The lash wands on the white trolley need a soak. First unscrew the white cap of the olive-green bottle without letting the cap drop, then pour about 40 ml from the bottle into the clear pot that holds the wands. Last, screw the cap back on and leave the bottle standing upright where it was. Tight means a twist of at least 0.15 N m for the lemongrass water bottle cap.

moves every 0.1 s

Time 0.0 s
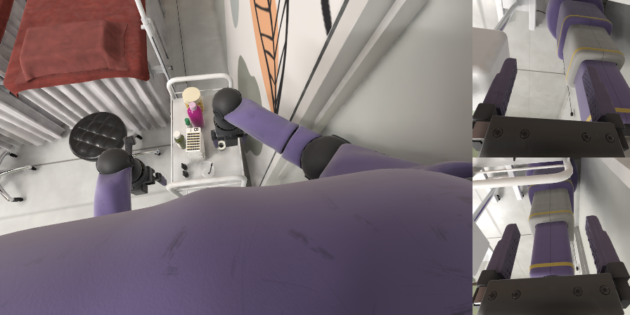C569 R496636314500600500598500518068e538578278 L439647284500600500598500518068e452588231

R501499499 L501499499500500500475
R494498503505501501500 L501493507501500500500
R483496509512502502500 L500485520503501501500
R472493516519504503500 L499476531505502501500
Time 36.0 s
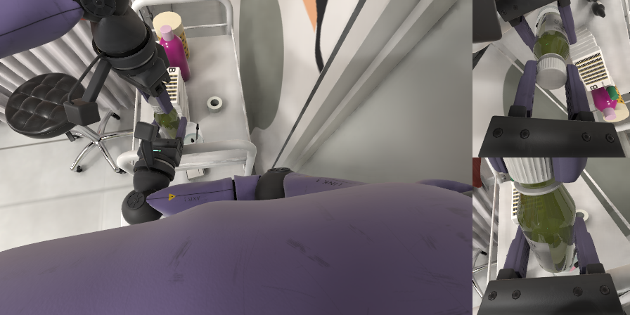C569 R467593308508516598600501492042e519580264 L467577304499600500416500554028e421532273

hold
L502499499501500499515
hold
hold
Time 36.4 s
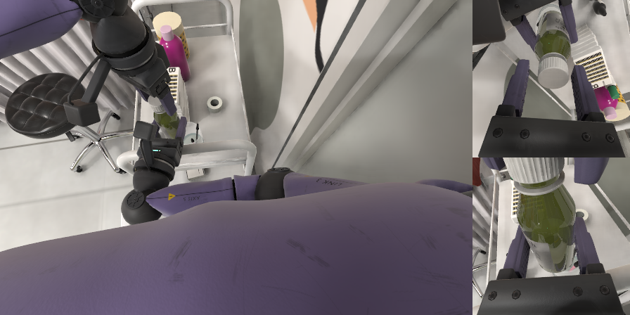C569 R467593308508517598600500492042e519580264 L467577304500600500416500554043e421532272

hold
R501499499
hold
hold
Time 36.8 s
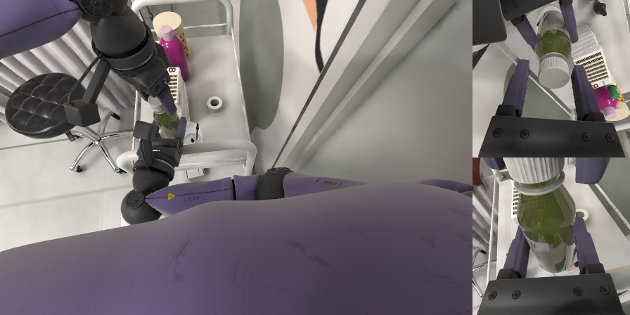C569 R467593308508517598600500492042e519580264 L467577304500600500416500554043e421532272

L501499499500478501500
L501499499500457500500e501498501
L501499499500451500500
L501499499500450500500
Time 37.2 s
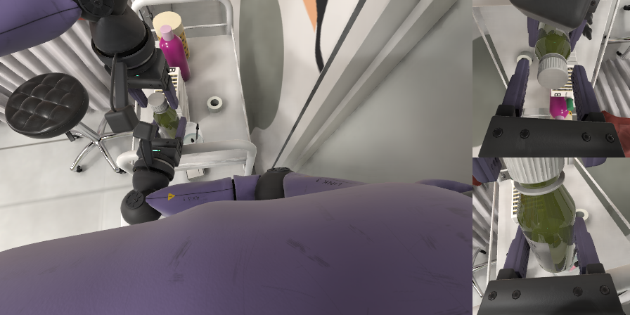C569 R467593308508517598600500492042e519580264 L467577304500600500400500505043e421531272

L501499499500449500500
L501499498500449500500
L501500499500450500500
L501500499500450500500e501499501
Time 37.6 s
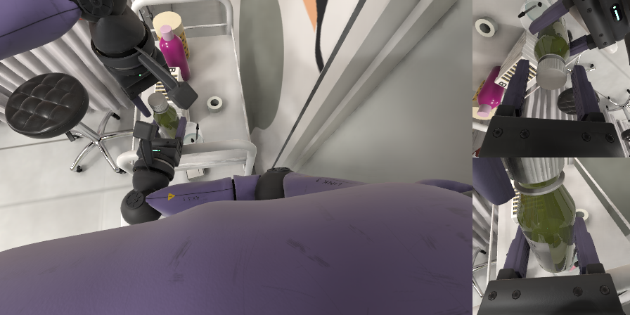C569 R467593308508517598600500492042e519580264 L467577304500600500426500433043e421532272

L502499499500450500500
L502499499500450500500
L502500499500450500500
L502500498500450500500
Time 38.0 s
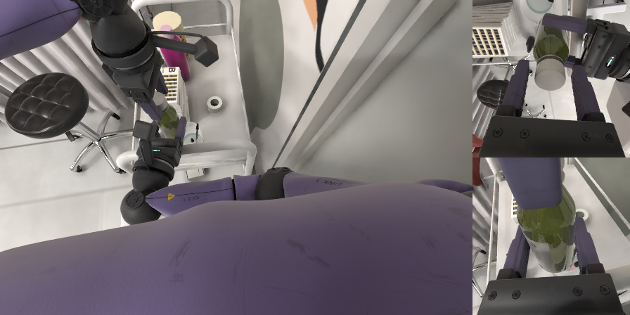C569 R467593308508517598600500492042e519580264 L467577304500600500503500400043e421532272

L501499498500450500500
L501499499500450500500e501499501
L501499499500450500500
L502499499500450500500
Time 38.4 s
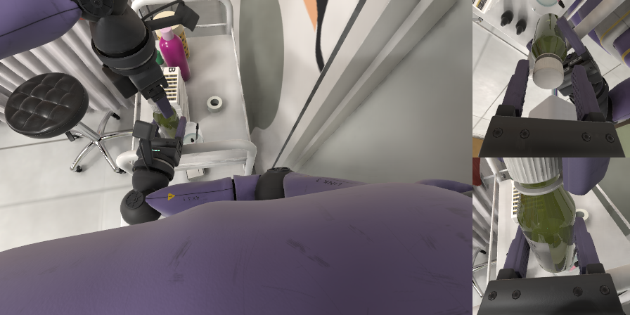C569 R467593308508517598600500492042e519580264 L467576304500600501572500431043e421532272

L501499499500450500500
L501499499500453500500
L501499499500471500500
hold
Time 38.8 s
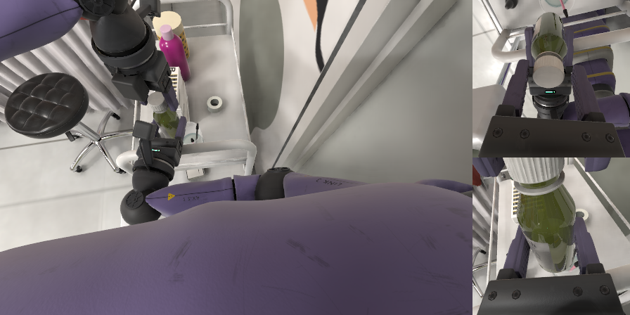C569 R467593308508517598600500492042e519580264 L467576304500600500598500479043e421533273

hold
L501500498500500500500
hold
L501499499
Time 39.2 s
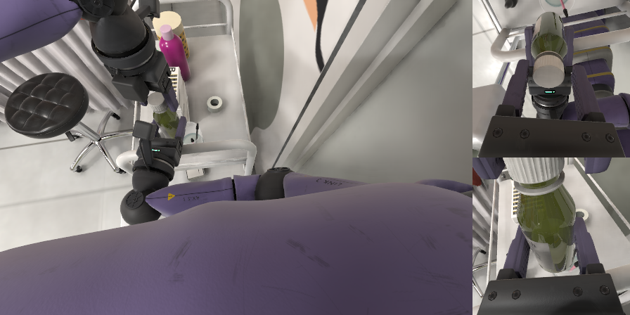C569 R467593308508517598600500492042e519580264 L467576304500600500598500479043e421533272

L501499499500500500460
L501499500500500500460
L500499500500500500460
L500499499500500500464
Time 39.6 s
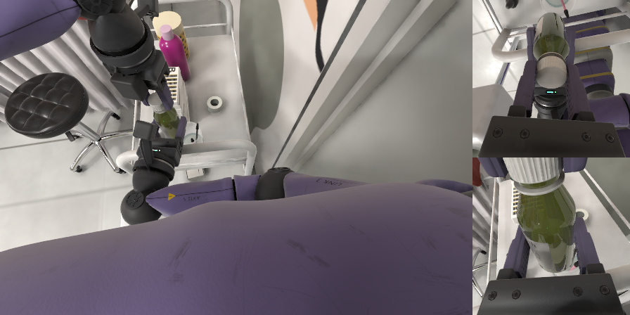C569 R467593308508517598600500492042e519580264 L467576304500600500598500479029e421533272

hold
hold
hold
hold
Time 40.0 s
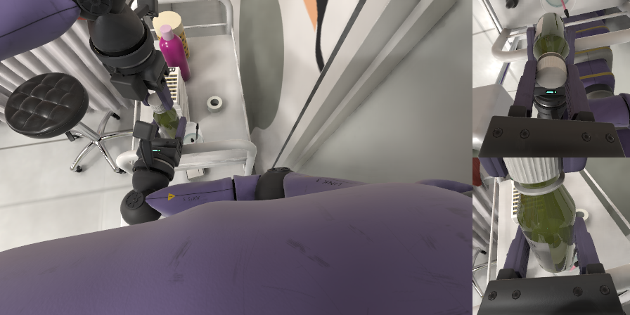C569 R467593307508517598600500492042e519580264 L467576304500600500598500479028e421533272

L501500499500512500500
L501500499500525500500
R501498500 L501499499500537500500e500496500
L502499498500547500500
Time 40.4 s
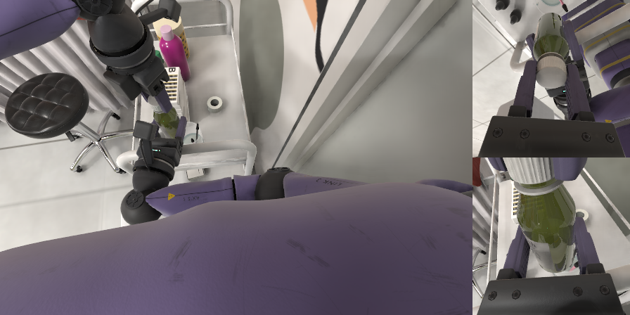C569 R467593308508517598600500492042e519580264 L466577304500600500579500439028e421533272

L502499498500551501500
L501499498500552501500
L501499499500552500500
R501499500 L501499498500551500500
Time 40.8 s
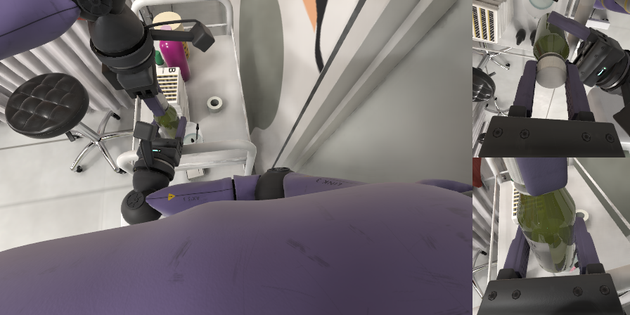C569 R467593308508516598600500492042e519580264 L466577304500600500511500401028e421533272

L501499498501551501500
L501499499501551501500e501498501
L501500499500552501500
R501499499 L501499499501552500500
